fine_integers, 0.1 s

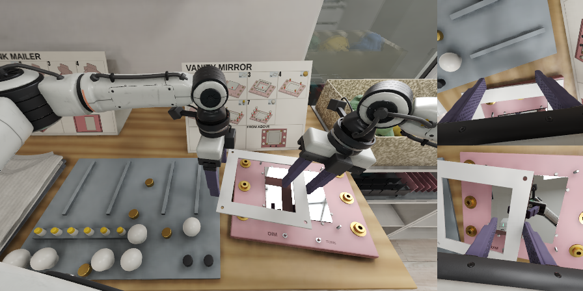R 446 -119 94, -1 22 -98, 4 -98 -22, 52. L 436 87 86, 0 -7 -100, 100 5 0, 100. Base. Camera 148 19 514, 67 16 -73, 23 -97 0
44633,-11863,9430,-29232,-596,116,5212,43638,8721,8606,21356,22396,-761,10041,0,0,0

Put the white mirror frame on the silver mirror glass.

44506,-10962,9615,-28910,-658,96,5000,43613,7759,8803,21169,22203,-1077,10039,0,0,0
